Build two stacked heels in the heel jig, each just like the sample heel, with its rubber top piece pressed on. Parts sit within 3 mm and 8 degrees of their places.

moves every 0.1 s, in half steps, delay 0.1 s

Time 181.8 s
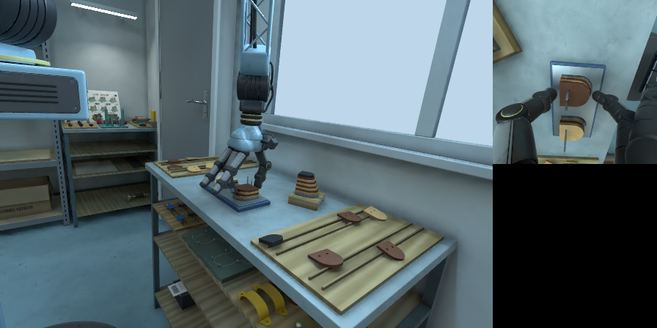C514 R503560430500600500420500439065t500455676i530623659m500543678r470622659e490388379

R502476499
R502460492r500503498
R505450483
R515452469
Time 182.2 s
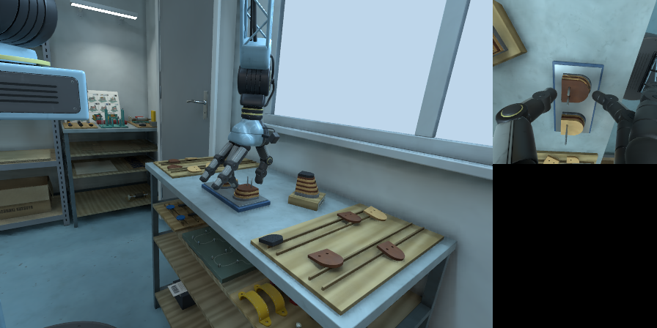C514 R504555429500600500420500439065t500455676i530623659m500543678r470625657e487384376

R527462454
R540476436
R544484423500502500500
R540488422
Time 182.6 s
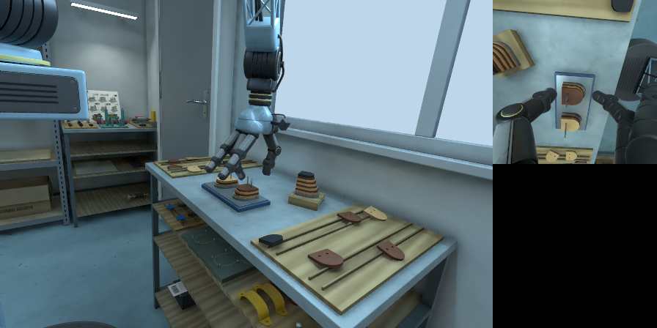C514 R509546419500600500420500439065t500455676i530623659m500543678r470624658e483380363

R538490423
R540494422
R542500422499502502500
R540504424
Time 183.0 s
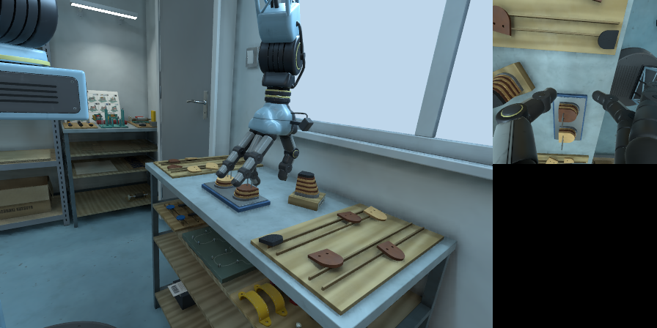C514 R518544402500600500420500440065t500455676i530623659m500543678r470624658e481380348

R540504424
R542504424
R544508425e498524439
R547510426498502499500e500536423
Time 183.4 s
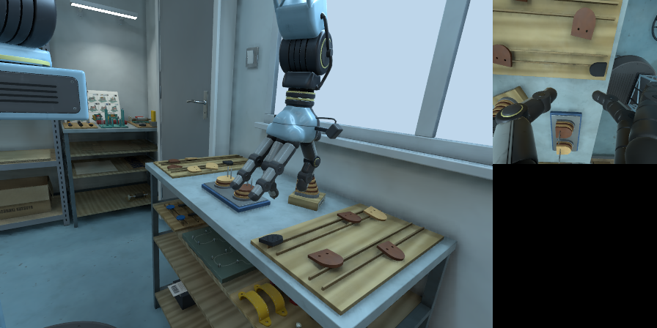C514 R527545385499600500420499440065t500455676i530623659m500543678r470624658e480383335

R547510426e500548409
R546512425e498546418
R543518429501502498500e499538444
R537528442e504544449
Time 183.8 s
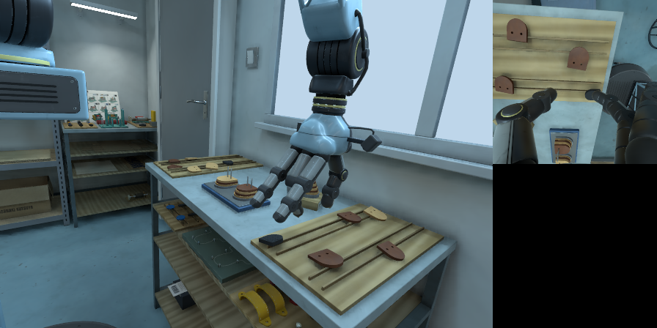C514 R538547369499600500419499441065t500455676i530623659m500543678r470624658e480393317

R527540456e509554451
R516550473e518550472
R507548491e521536493
R500534500
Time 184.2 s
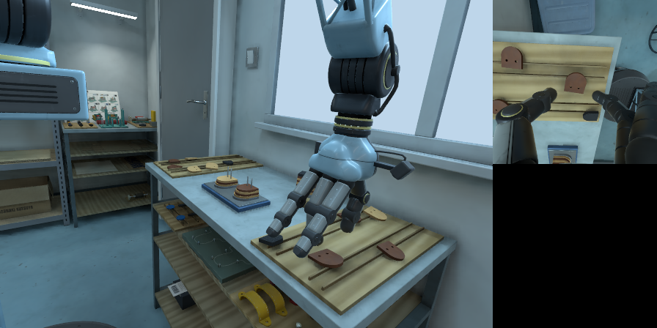C514 R544556359499600500419499442065t500455676i530623659m500543678r470624658e482403307

R499520498
R499508498
R499502502
hold
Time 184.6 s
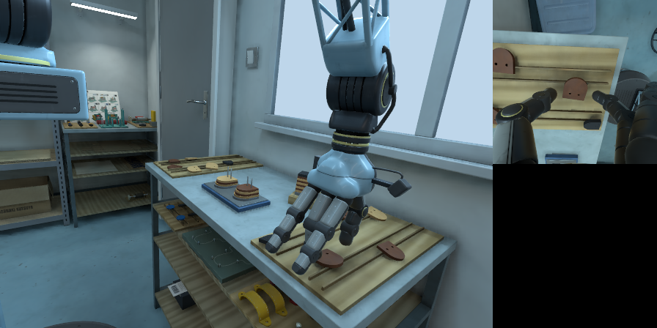C514 R544561358499600500419499442065t500455676i530623659m500543678r470624658e484407308

hold
R500500500t500503500i500502498m500497500
R500504500t500501500m500499500
R500510500t500504499i500501499m500494499r500499501
R498512499500502500500t500502500i500502498m500498500r500501499
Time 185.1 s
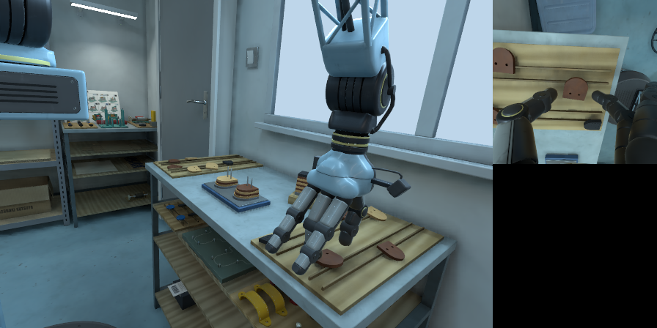C514 R544561358500600500419500442063t500456676i530622659m500542678r470624658e485407308

R498512499
R498512499t500504500i500501499m500495500r500499500
R498512499500502500500t500502500i500503497m500499500r500501499
R499510498t500502500m500497500
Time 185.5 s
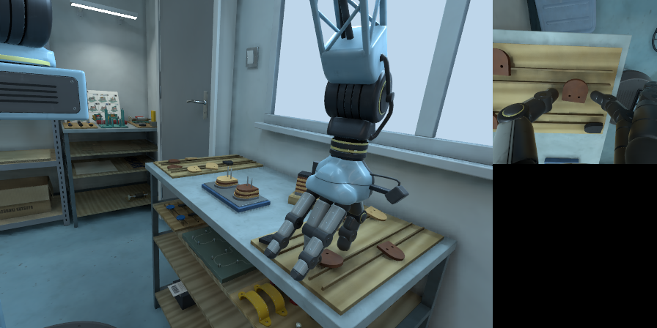C514 R544564358500600500418500442058t500458676i530621660m500539678r470623659e486408308

R501508498i500505496m500501500r500505496
R501508498
R500508500
Rr500501499
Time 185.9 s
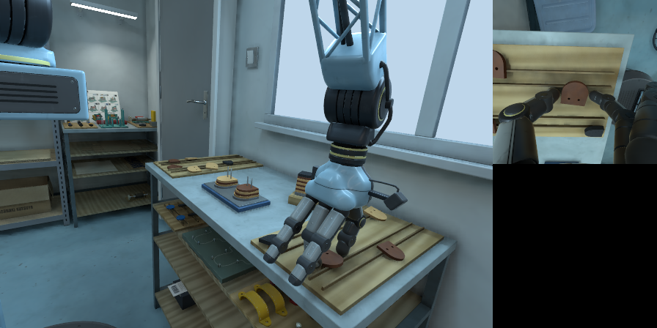C514 R544566358499600500418499443055t500460676i530623658m500537678r470624658e487410308

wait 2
Rt500499500
hold
Rm500501500
hold
R500500500
R500498500t500503500m500497500
Rt500505500m500496500
Rm500496500
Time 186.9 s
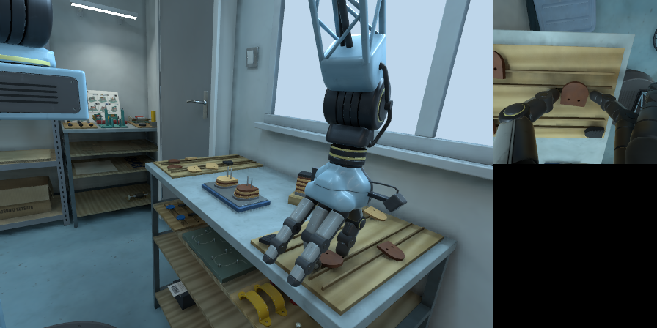C514 R544567358500600500418500443054t500460676i530625657m500537678r470625657e487410308

Rt500505500m500496500
Rt500501500m500499500
Rt500502499i500498502m500495499r500498502
Rt500505499i500493506m500490498r500494505
Rt500506499m500489498r500493506
Rt500507499i500492506r500493506
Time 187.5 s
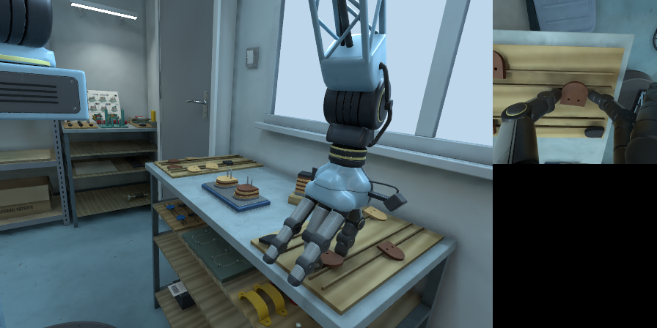C514 R544567358500600500418500443047t500464676i530623658m500534678r470623659e487410308

R500496500i500492506m500490498r500492506
R498488501t500507499i500492506r500492506
R494472507500502500500i500492505r500492506
R490456514499506502500i500492505r500492505
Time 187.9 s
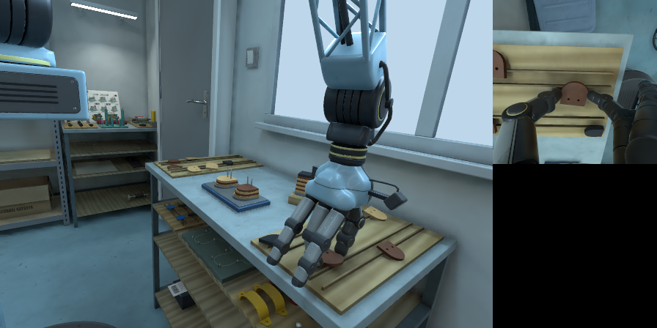C514 R543565358500600500418500443046t500464676i530613666m500533678r470613666e486409308

R481450530499514502500i500492505
R472450548501522502500i500492505r500497502
R464452563503528503500i500492504r500496502
R460454568503528503500
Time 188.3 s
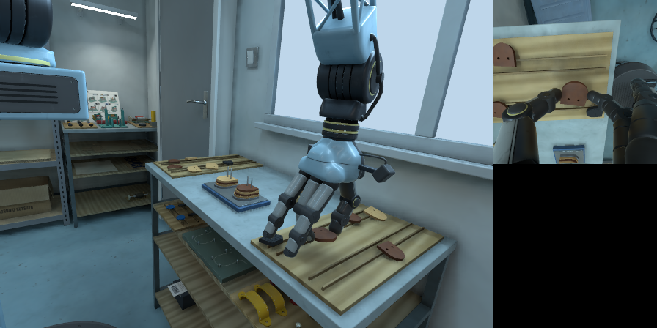C514 R540555364499600500412499452046t500464676i530604672m500533678r470606671e483400313

R460462570504530501500e489458540
R462472568504532501500i500496502r500497502e493466540
R460480568504530501500r500496502
R457486567504530501500
